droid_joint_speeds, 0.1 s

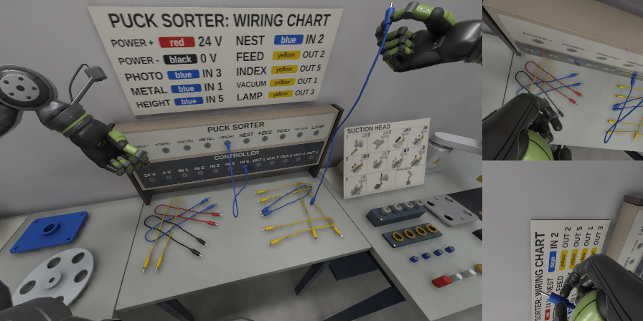R joints 100 52 -67 82 134 -43 97, 568 -147 593, 4 94 35, 81 18 -56, 1, tips 18 34 107, 18 56 109, 7 45 62, -10 43 56, -22 42 51. L joints 123 89 -96 115 119 -91 105, 351 299 331, -5 -87 -49, -37 -44 82, 13, tips 17 -27 107, 17 -67 108, 6 -43 74, -10 -40 66, -22 -39 60. Torso joints 469. Base. Head 13 40. Camera 106 20 597, 74 17 -64, 23 -97 0

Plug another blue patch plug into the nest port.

[0.00, 0.00, 0.00, 0.00, 0.00, 0.00, 0.00, 1.00, 0.000, 0.000, 0.000, 0.000, 0.000, 0.000, 0.000, 0.000, 0.000, 0.000, 0.000, 0.000, 0.000, 0.000, 0.000, 0.00, 0.00, 0.00, 0.00, 0.00, 0.00, 0.00, 0.86, 0.000, 0.000, 0.000, 0.000, 0.000, 0.000, 0.000, 0.000, 0.000, 0.000, 0.000, 0.000, 0.000, 0.000, 0.000, 0.000, 0.000, 0.000, 0.00, 0.00, 0.00]
